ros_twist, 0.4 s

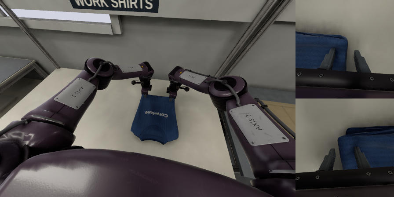R 636 -77 70, 10 0 -100, -99 -4 -10, 44. L 632 127 72, 10 1 -100, 99 3 10, 43. Base. Head 11 54. Camera 130 14 722, 57 11 -81, 19 -98 0

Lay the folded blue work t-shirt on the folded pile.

right_twist: {linear: {x: 0.038, y: 0.001, z: 0.030}, angular: {x: 0.01, y: -0.27, z: 0.00}}
right_gripper: {position: 0.044}
left_twist: {linear: {x: 0.036, y: 0.000, z: 0.030}, angular: {x: 0.01, y: -0.27, z: 0.00}}
left_gripper: {position: 0.043}
cmd_vel: {linear: {x: 0.000, y: 0.000}, angular: {z: 0.000}}
head: {pan: 0.00, tilt: 0.00}
